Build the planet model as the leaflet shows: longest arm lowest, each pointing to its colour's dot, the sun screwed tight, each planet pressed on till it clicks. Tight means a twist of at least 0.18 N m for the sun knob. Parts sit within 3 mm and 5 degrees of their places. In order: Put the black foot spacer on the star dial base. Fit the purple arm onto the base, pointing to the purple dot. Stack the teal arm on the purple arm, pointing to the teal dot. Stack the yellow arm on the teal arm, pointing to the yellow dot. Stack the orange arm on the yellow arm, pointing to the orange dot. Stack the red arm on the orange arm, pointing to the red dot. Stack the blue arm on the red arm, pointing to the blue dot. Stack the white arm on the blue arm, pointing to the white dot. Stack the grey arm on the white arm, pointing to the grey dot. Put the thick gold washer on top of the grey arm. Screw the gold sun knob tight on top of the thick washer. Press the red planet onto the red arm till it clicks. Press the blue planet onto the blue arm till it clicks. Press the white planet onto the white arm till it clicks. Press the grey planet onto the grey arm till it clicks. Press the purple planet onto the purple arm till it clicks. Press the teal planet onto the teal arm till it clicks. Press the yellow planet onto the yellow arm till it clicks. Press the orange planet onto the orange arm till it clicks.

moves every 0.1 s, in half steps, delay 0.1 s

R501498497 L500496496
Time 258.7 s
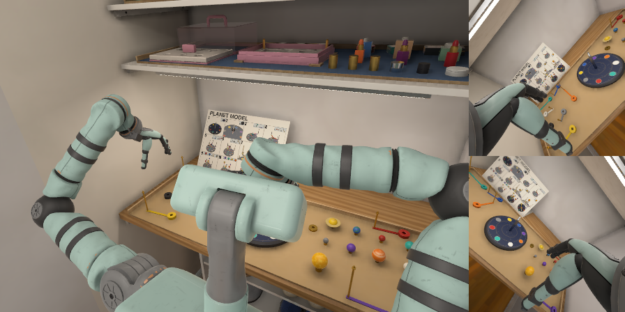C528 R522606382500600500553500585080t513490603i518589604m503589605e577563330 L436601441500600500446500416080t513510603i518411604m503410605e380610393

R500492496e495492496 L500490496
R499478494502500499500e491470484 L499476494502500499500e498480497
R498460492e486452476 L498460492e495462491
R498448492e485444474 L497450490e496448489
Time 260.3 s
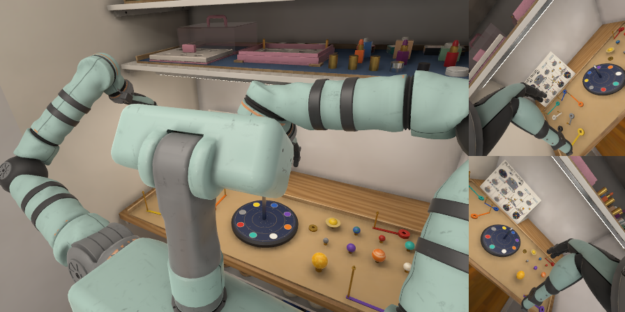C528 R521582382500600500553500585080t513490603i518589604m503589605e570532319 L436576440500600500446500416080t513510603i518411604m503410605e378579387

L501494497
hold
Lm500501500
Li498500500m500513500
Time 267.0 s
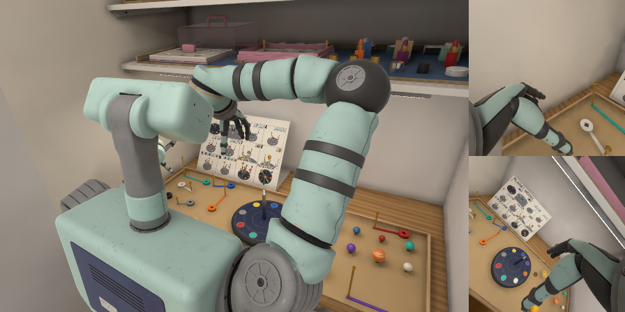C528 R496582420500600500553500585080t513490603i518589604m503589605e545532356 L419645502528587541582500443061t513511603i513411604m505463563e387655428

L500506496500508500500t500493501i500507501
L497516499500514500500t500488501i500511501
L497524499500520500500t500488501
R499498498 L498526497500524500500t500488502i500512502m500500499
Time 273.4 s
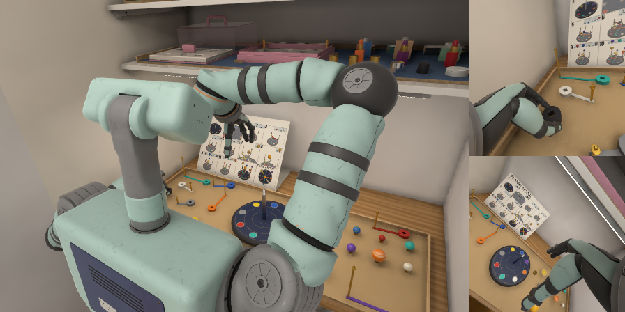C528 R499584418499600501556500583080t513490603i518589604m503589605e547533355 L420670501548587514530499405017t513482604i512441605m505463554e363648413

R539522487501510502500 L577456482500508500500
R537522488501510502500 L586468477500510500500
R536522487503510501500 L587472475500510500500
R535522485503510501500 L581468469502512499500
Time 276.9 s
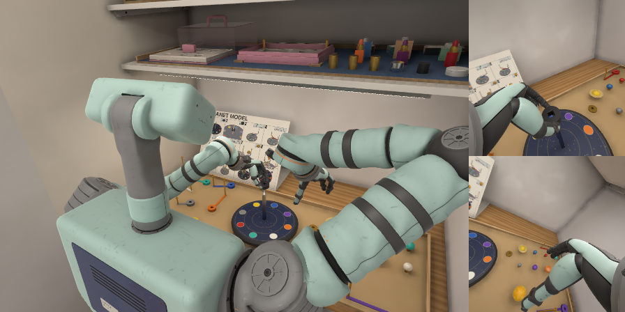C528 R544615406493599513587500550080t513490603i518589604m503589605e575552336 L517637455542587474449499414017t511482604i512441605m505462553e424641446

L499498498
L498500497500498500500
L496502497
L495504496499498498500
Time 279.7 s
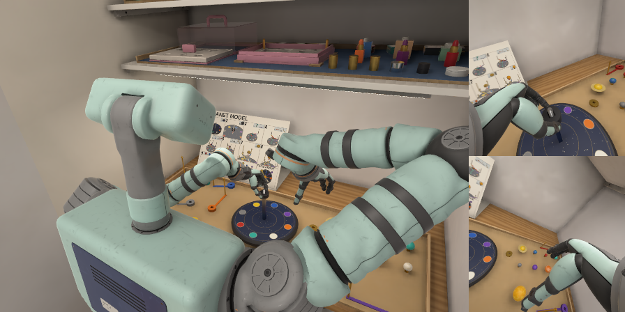C528 R544615406493599512587500549080t513490603i518589604m503589605e575552336 L516647454543586475451499413017t512482604i512441605m505462553e421647442

L499510498
L499508498
L499508498
L499508498
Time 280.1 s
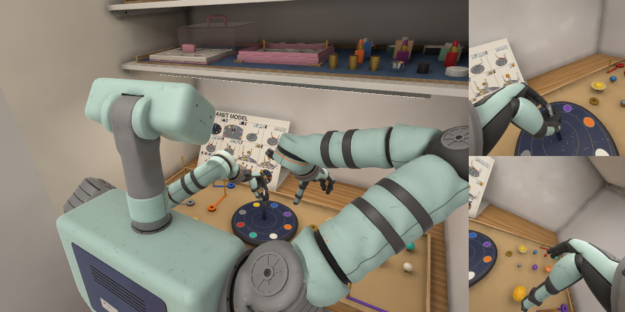C528 R544615406493599512587500549080t513490603i518589604m503589605e575552336 L516649454543586475451499413017t512482604i512441605m505462553e420648441

L499508498
L499508498
L499508498
L499510498
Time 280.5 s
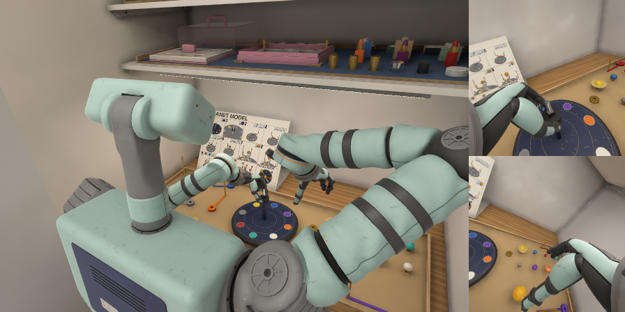C528 R544615406493599512587500549080t513490603i518589604m503589605e575552336 L516652454543586475451499413017t512482604i512441605m505462553e420649440

L499510498
L499508498
L499508498
L499508498
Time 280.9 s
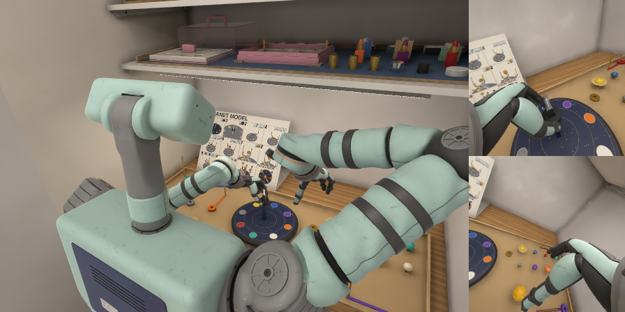C528 R544615406493599512587500549080t513490603i518589604m503589605e575552336 L516654454543586475451499413017t512482604i512441605m505462553e419650439

L499508498
L499508498
L499510498
L499510498
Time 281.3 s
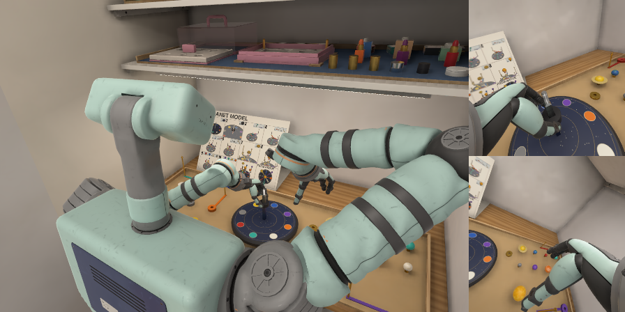C528 R544615406493599512587500549080t513490603i518589604m503589605e575552336 L516657454543586475451499413017t512482604i512442605m505462553e418651438

L499508498
L499506498
L499508498
L499508498
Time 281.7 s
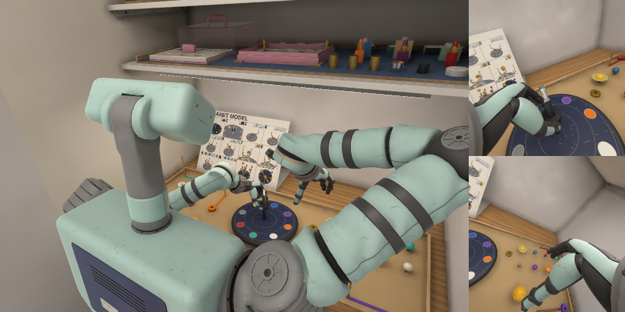C528 R544615406493599512587500549080t513490603i518589604m503589605e575552336 L516659454543586475451499413017t512482604i512442605m505462553e418652437

L499508498
L499508498
L499508498
L499508498
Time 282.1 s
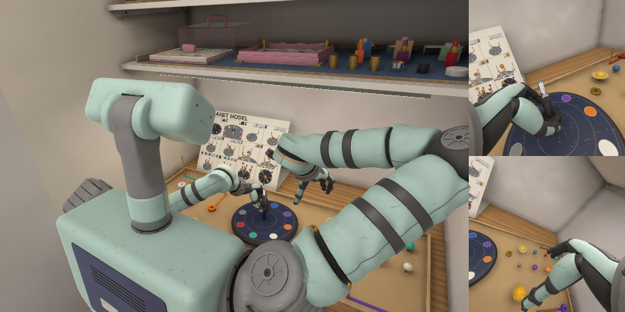C528 R544615406493599512587500549080t513490603i518589604m503589605e575552336 L516662454543586475451499413017t512482604i512442605m505462553e417653436

L499510498
L499510498
L499508498
L499508498
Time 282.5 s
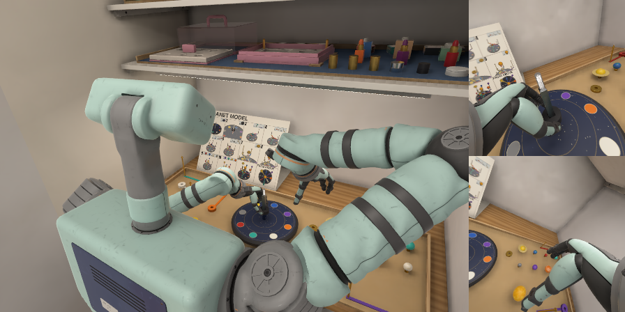C528 R544615406493599512587500549080t513490603i518589604m503589605e575552336 L516664454543586475451499413017t512482604i512442605m505462553e417654435

L499508498
L499508498
L499508498
L499508498
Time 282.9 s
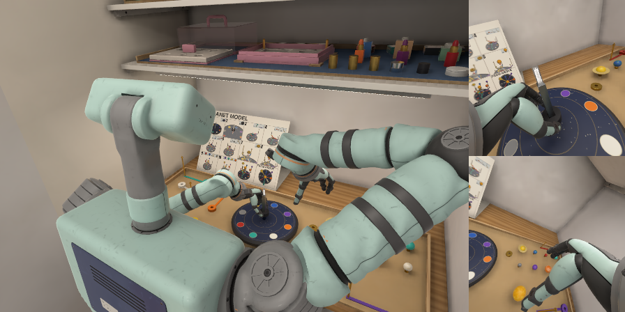C528 R544615406493599512587500549080t513490603i518589604m503589605e575552336 L516667454543586475451499413017t512482604i512442605m505462553e416655435

L499508498
L499508498
L499508498
L499510498
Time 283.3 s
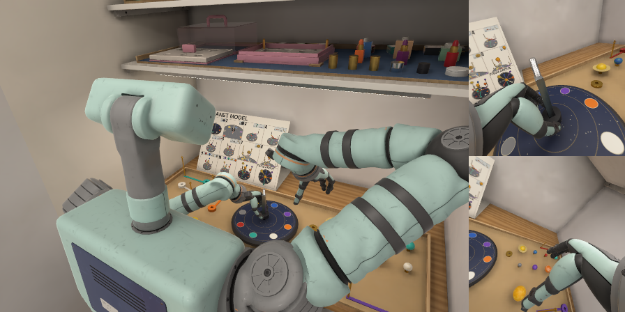C528 R544615406493599512587500549080t513490603i518589604m503589605e575552336 L516669454543586475451499413017t512482604i512442605m505462553e416655434

L499510498
L499508498
L499506498
L499504498
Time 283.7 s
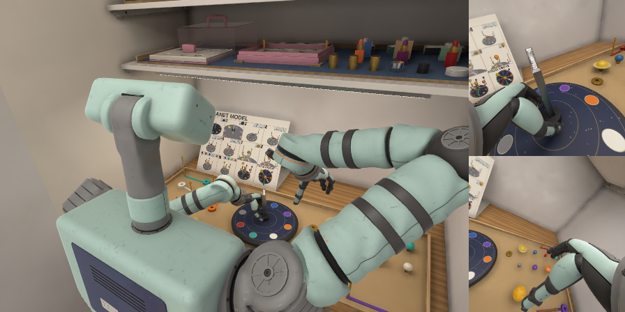C528 R544615406493599512587500549080t513490603i518589604m503589605e575552336 L516672454543586475451499413017t512482604i512442605m505462553e415656433

hold
hold
Lt502483496i503516496
Lt501493499i501507499
Lt500501500i500499500
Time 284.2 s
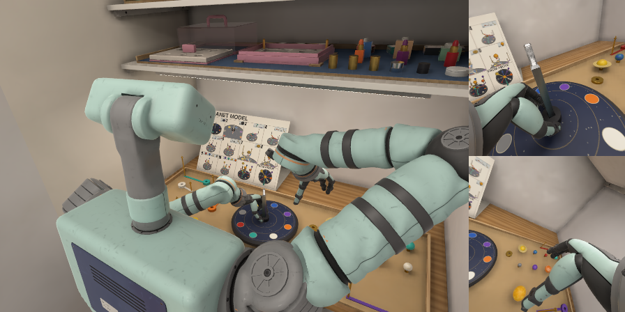C528 R544615406493599512587500549080t513490603i518589604m503589605e575552336 L516672454543586475451499413017t512482604i512441605m505462553e415656433

Lt500501500
Lt500502500i500498500
Lt500502500i500498500
L499498498t500504500i500496500
Lt500509500i500490500m500501504
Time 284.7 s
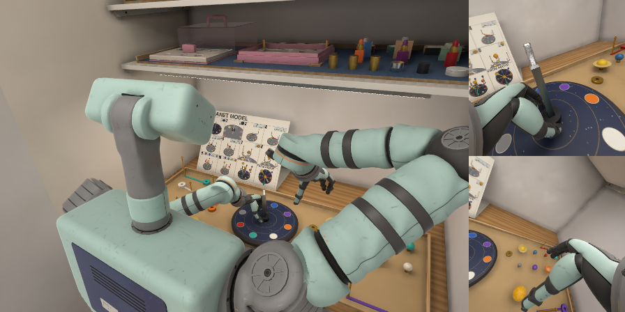C528 R544615406493599512587500549080t513490603i518589604m503589605e575552336 L516673454543586475451499413022t512485604i512438605m505462553e415657433

Li500490500m500502506
Lt501507500m500501507
Lm500500505
Lm500500504
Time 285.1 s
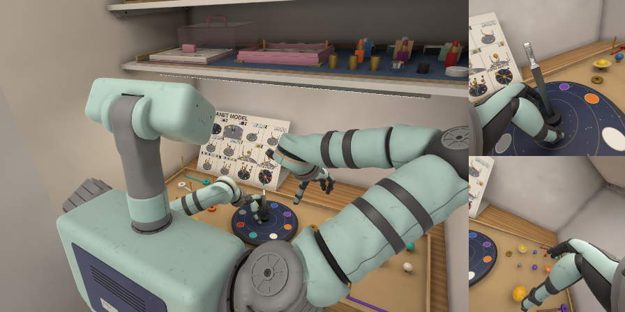C528 R544615406493599512587500549080t513490603i518589604m503589605e575552336 L516673454543586475451499413034t512493604i512428605m505464559e415657433

hold
hold
hold
L494488501
L489476504
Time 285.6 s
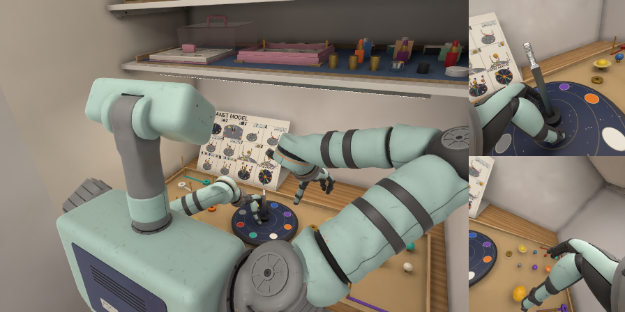C528 R544615406493599512587500549080t513490603i518589604m503589605e575552336 L516672454543586475451499413036t513494604i512428605m505464562e415657433

L477454513
L463432520503498501500
L452426525504498503500
L448428527502498503500
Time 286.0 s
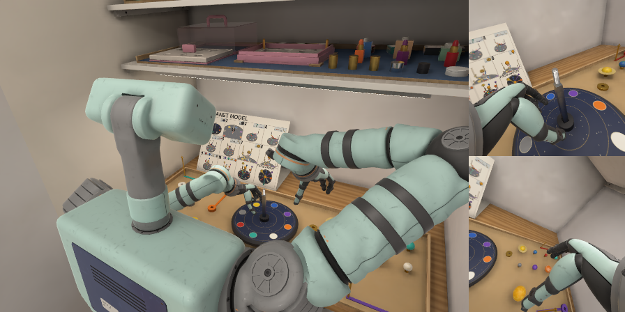C528 R544615406493599513587500550080t513490603i518589604m503589605e575552336 L510661458543587476452500412036t513494604i512428605m505464562e412653436

L447430528502496503500
L444432527502492503500
L439434527500490504500
L437438526500490504500
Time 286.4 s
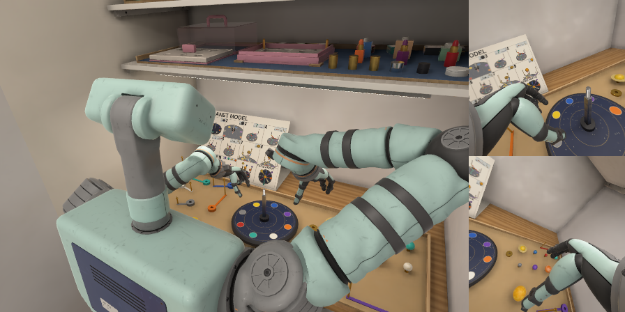C528 R544615406493599512587500550080t513490603i518589604m503589605e575552336 L498647465542588480456500410036t513494604i512428605m505464562e405645443

L441448522502490503500
L449458519502490503500
L462470514500494504500
L477482508499496503500
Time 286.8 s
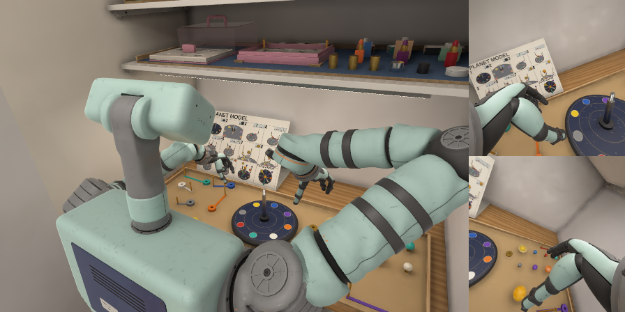C528 R544615406493599512587500550080t513490603i518589604m503589605e575552336 L486637470541590484463500407036t513494604i512428605m505464562e396637447

L490490503
hold
L499496498
hold
hold
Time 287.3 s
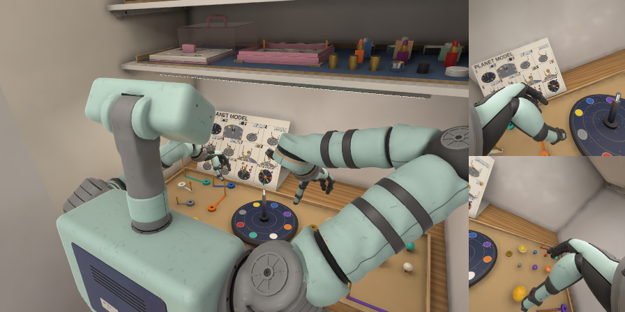C528 R544615406493599512587500549080t513490603i518589604m503589605e575552336 L484635471541590484464500407036t513494604i512428605m505464562e394634447

Rm500497500
Ri498500500m500480498
Ri496500500m500457483
Ri495500500m502452463
Rm502468462
Rm502487475
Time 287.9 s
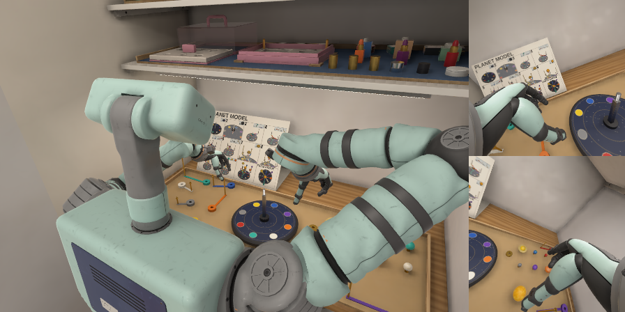C528 R544615406493599512587500549067t513490603i514589604m503549591e575552336 L484635471541590484464500407036t513494604i512428605m505464562e394634447

hold
Rm500499495
hold
Re488482500
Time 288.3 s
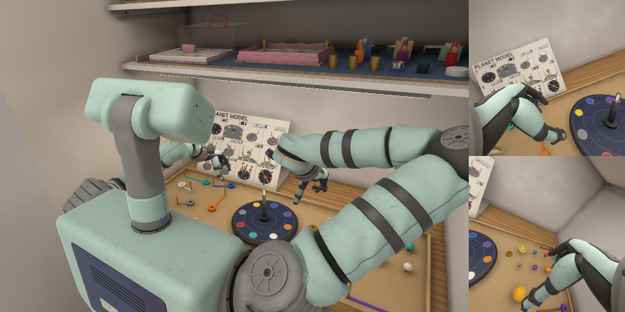C528 R544615406493599512587500549060t513490603i513587604m505537565e575552336 L484635471541590484464500407036t513494604i512428605m505464562e394634447

Re472460495
Re464452493
Re460452495
Re454450496
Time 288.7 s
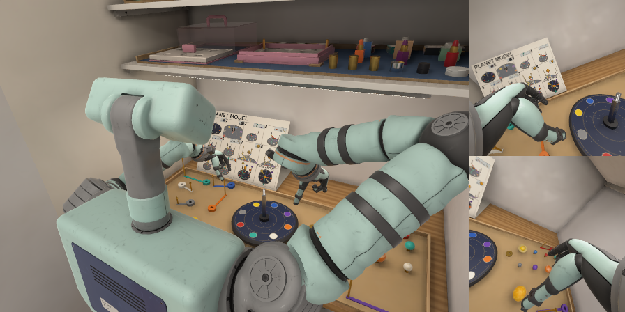C528 R544615406493599512587500550060t513490603i513587604m505537562e570545334 L484635471541590484464500407036t513494604i512428605m505464562e394635447

Re451452498
Re466468501
hold
hold
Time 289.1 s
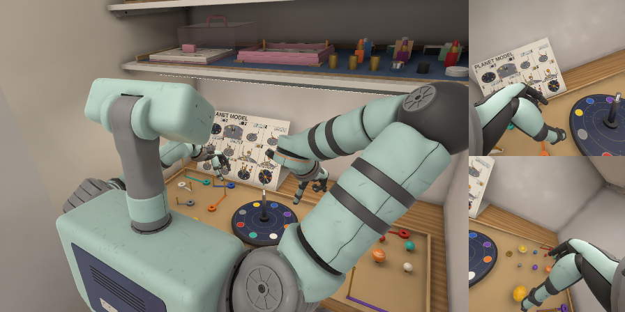C528 R544615406493599513587500549060t513490603i513587604m505537562e561535334 L484635471541590484464500407036t513494604i512428605m505464562e394634447

hold
hold
R505502497500504500500t500503501i500496501
R512508498503510501500t500509501i500490501e513514507
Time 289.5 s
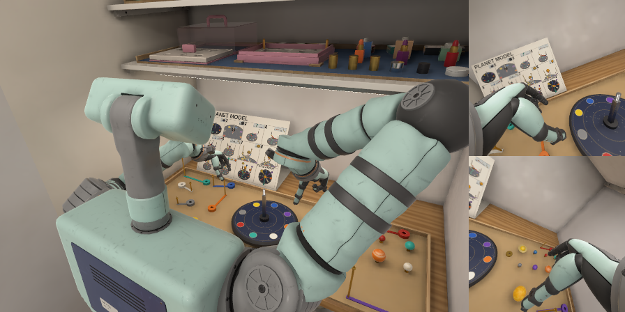C528 R544615406493599512587500549060t513490603i513587604m505537562e561535334 L484635471541590484464500407036t513494604i512428605m505464562e394634447

R526516497505520502500t500511501i500488500e522524511
R537524497505528502500t500512500i500491499e520522516
R540526498505532502500t500504500i501500500
R539528496505532502500t501519500i501485500m500500498
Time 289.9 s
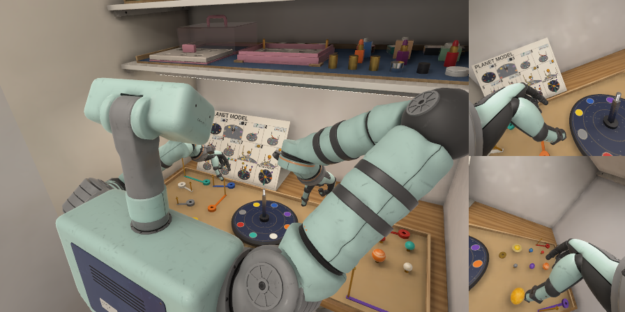C528 R550619406494599516593499537042t513500605i513575605m505537562e564539336 L484635471541590484464500407036t513494604i512428605m505464562e394634447

R537526493507532501500t500504500i500498500m501500500
R535524492507532501500t500512499i500489499m500500499
R535524492507532501500t499495499i499506499m500500501
R535524489506532499500
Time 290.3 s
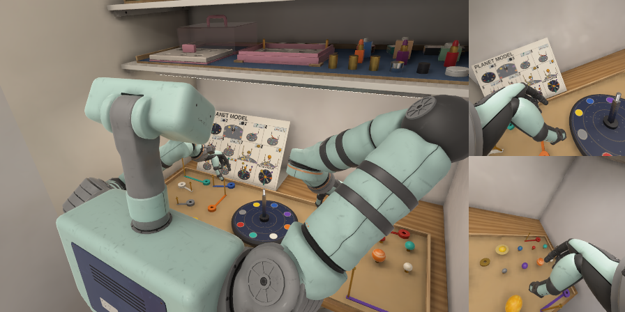C528 R558625405498598522599500512029t513510605i513568606m506537562e567542339 L484635471541590484464500407036t513494604i512428605m505464562e394634447

R533522489506530499500t500494500
R530522488504532500500
R530520488504532500500
R529520486505532497500
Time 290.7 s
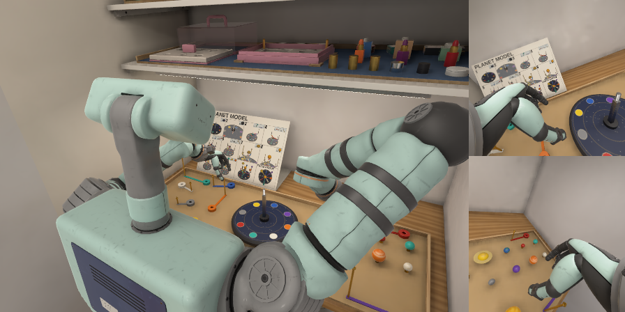C528 R566631403503597526599500488035t513506604i513572605m505537562e569545343 L484635471541590484464500407036t513494604i512428605m505464562e394634447

R528520484505532497500
R527518483503532498500
R526518481503532498500
R524516482503532498500
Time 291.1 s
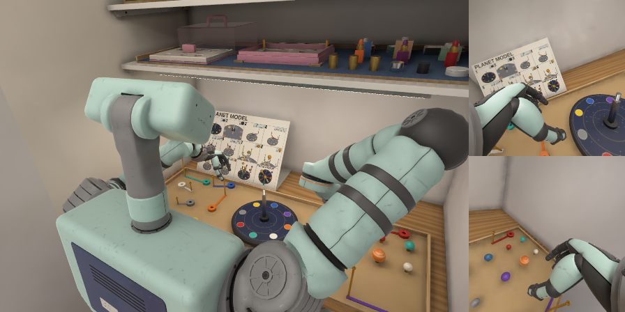C528 R573636401511596527593499463036t513506604i512573605m505537562e570549346 L484635471541590484464500407036t513494604i512428605m505464562e394634447

R523516480503532498500e516528505
R524516477503532498500e520530503
R523516476503532498500
R520514475503532496500
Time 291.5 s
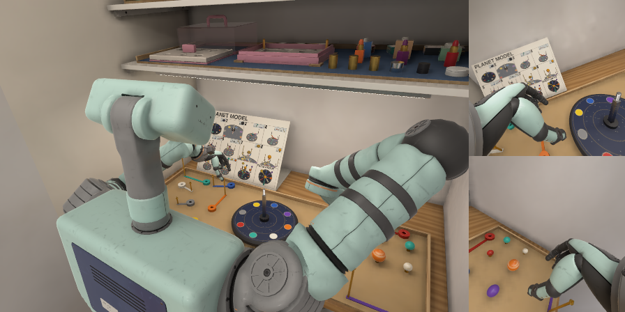C528 R579640396519595526581500442036t513506604i512573605m505537562e573554347 L484635471541590484464500407036t513494604i512428605m505464562e394635447

R519514473503532496500
R517514472503532496500
R516514471503532496500
R517512472501532497500
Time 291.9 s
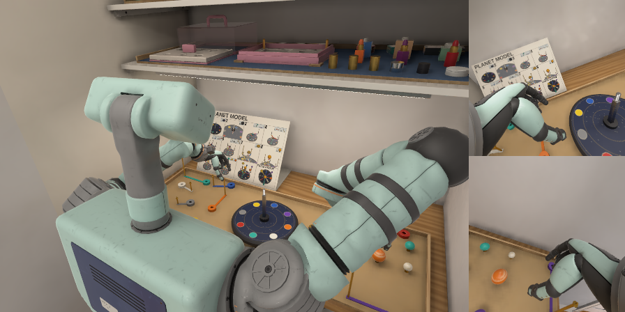C528 R583644391528594522564499423036t513506604i512573605m505537562e575557347 L484635471541590484464500407036t513494604i512428605m505464562e394634447

R515512469501532497500
R514512467503532496500
R513512465501532497500
R513512465501532497500
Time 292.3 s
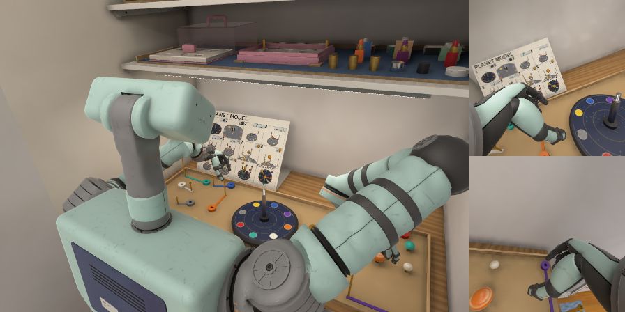C528 R587648384534593516543499410036t513506604i512573605m505537562e577561346 L484635471541590484464500407036t513494604i512428605m505464562e394634447

R512510464501532497500e516524484
R509510463501532497500e520528478
R510510460501532497500e518524479
R509508458501532497500
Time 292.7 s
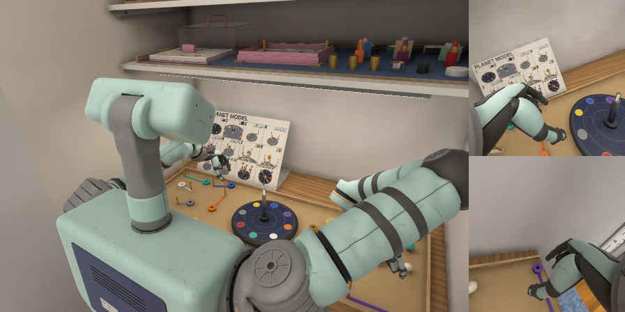C528 R590651376539592507519499402036t513506604i512573605m505537562e581566343 L484635471541590484464500407036t513494604i512428605m505464562e394635447

R505506463500528500500
R503506469500522500500
R503502477499514498500
R502498487499510498500
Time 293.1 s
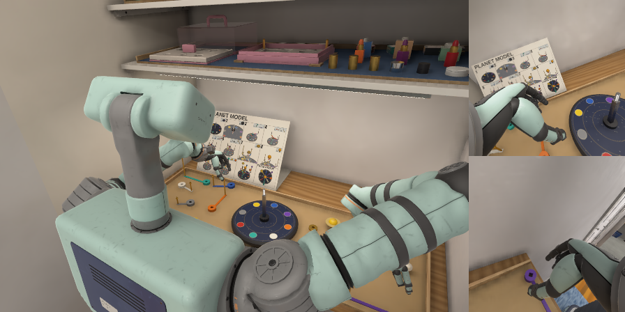C528 R592653368540591499498500400036t513506604i512573605m505537562e583568338 L484635471541590484464500407036t513494604i512428605m505464562e394634447

hold
R498498497
hold
hold
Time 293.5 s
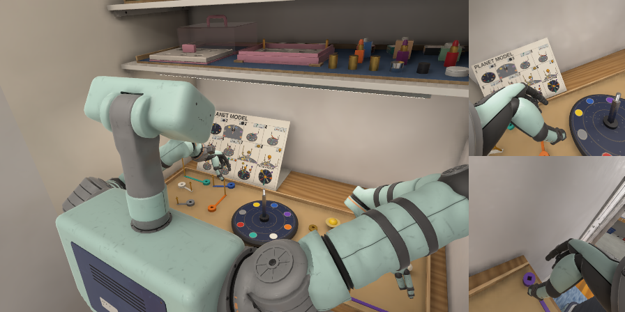C528 R592653367541591497494499400036t513506604i512573605m505537562e584569337 L484635471541590484464500407036t513494604i512428605m505464562e394634447

R499500498500502500500
R500502496502504499500
R502508492501510497500
R503516489500514496500
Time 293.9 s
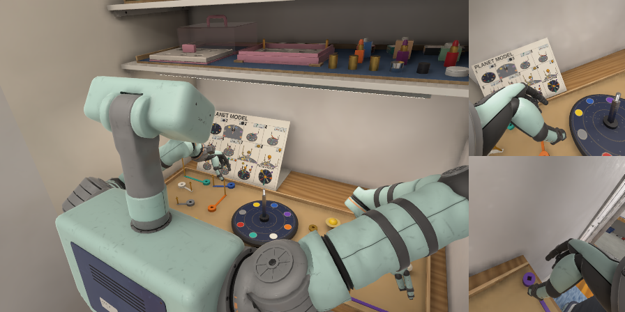C528 R592654366541591496492500400036t513506604i512573605m505537562e584569337 L484635471541590484464500407036t513494604i512428605m505464562e394634447

R505522488499514494500
R507524487499516494500
R507528487500516496500
R507534487500514496500
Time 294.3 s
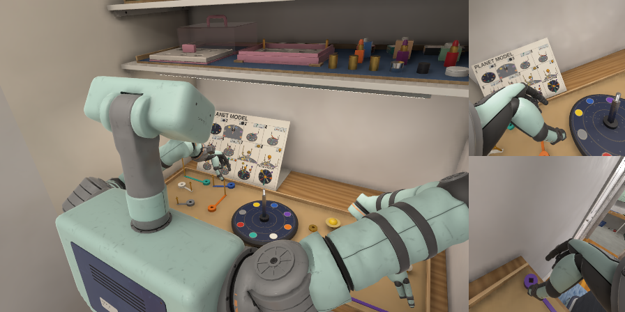C528 R593659364544589491481499402036t513506604i512573605m505537562e585573338 L484635471541590484464500407036t513494604i512428605m505464562e394634447

R507536487501512497500
R507536487502510499500
R506534490500508500500
R504528491
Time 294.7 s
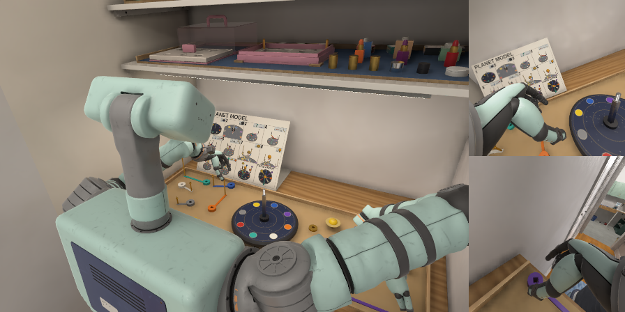C528 R595667361545588486471500404036t513506604i512573605m505537562e586580339 L484635471541590484464500407036t513494604i512428605m505464562e394634447

R503518494502502499500
R501508497502502499500
R499502498
hold
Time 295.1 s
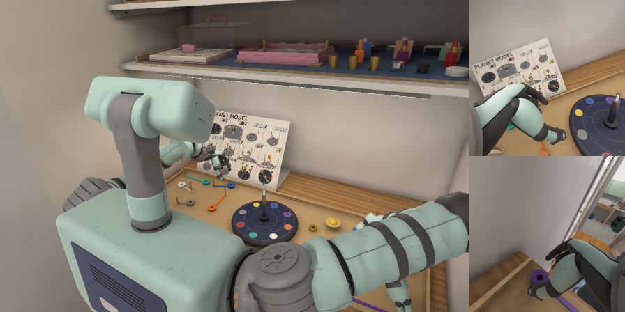C528 R596672360544588485468500405036t513506604i512573605m505537562e587583340 L484635471541590484464500407036t513494604i512428605m505464562e394634447

hold
hold
R499500498
R498504497
R496506497
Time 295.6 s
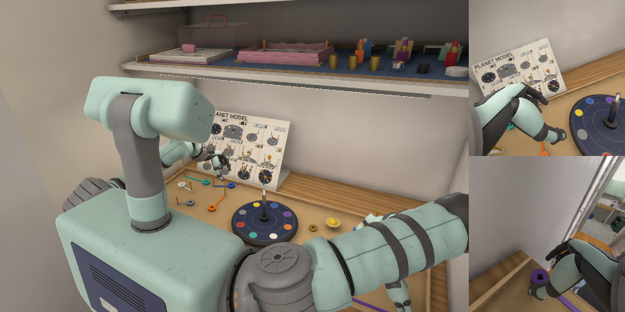C528 R596673360544588485468500405036t513506604i512573605m505537562e587584340 L484635471541590484464500407036t513494604i512428605m505464562e394634447

R497506499
R497508499
R497508499
R496508497
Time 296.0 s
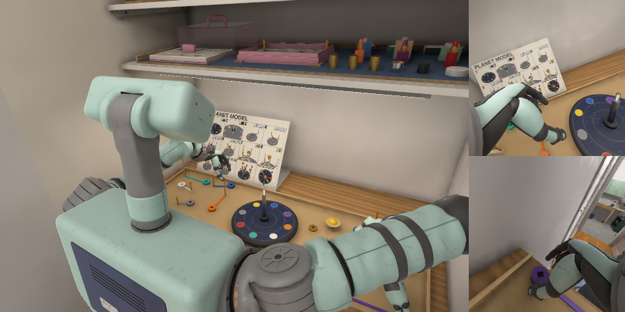C528 R596675360544588485469500405036t513506604i512573605m505537562e587585341 L484635471541590484464500407036t513494604i512428605m505464562e394634447

R496508497
R499506498
R499504498
R499502498
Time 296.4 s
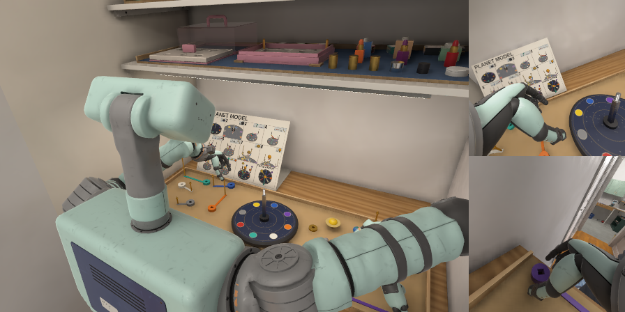C528 R596677360544588485468500405036t513506604i512573605m505537562e587587342 L484635471541590484464500407036t513494604i512428605m505464562e394634447

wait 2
Rt500503500i500497500
Rt500506500i500494500
hold
Rt500505500i500494500
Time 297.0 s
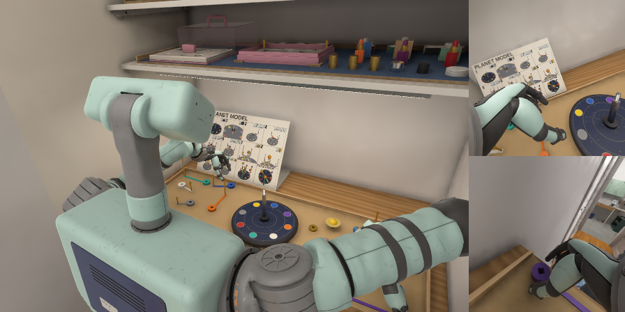C528 R596678360544588485468500405031t513509604i512569605m505537562e587587342 L484635471541590484464500407036t513494604i512428605m505464562e394634447

Rt500504500i500495500
Rt500504500i500495500
Rt500504500i500495500
Rt499504500i500496500
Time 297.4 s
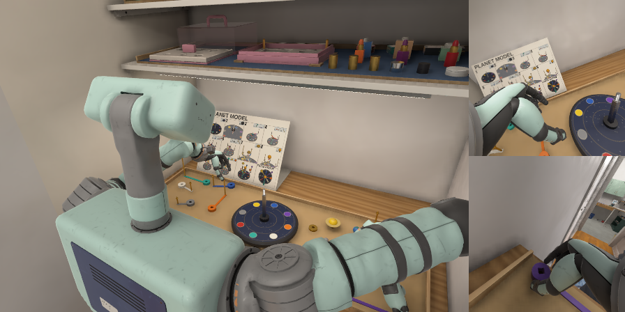C528 R596678360544588485468500405023t513514604i513563605m505537562e587587342 L484635471541590484464500407036t513494604i512428605m505464562e394634447

Rt499504500i500496500
Rt500499500i500496500
Rt501504499
Rt501517496i502484496m500500498
Rt503530491i504474490m500500497
Rt503533488i505470487
